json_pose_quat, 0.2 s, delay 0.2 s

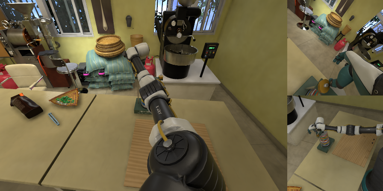R 454 -781 328, 4 -6 -100, 61 -79 7, 57, tips 11 12 124, 24 84 125, 7 84 125, -10 40 66, -21 39 60. Base. Head -62 38. Camera 33 -84 748, 37 -69 -63, -88 -47 0
{"arm": {"position": [0.454, -0.781, 0.328], "rotation": [0.035, 0.946, 0.322, 0.010], "gripper": 0.057, "thumb": [0.011, 0.012, 0.124], "index": [0.024, 0.084, 0.125], "middle": [0.007, 0.084, 0.125], "ring": [-0.010, 0.040, 0.066], "little": [-0.021, 0.039, 0.060]}, "base": [0.000, 0.000, 0.000], "head": [-1.078, 0.671]}

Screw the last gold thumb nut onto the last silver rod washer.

{"arm": {"position": [0.442, -0.776, 0.327], "rotation": [0.034, 0.946, 0.323, 0.011], "gripper": 0.067, "thumb": [0.013, 0.002, 0.124], "little": [-0.021, 0.039, 0.059]}, "head": [-1.076, 0.670]}
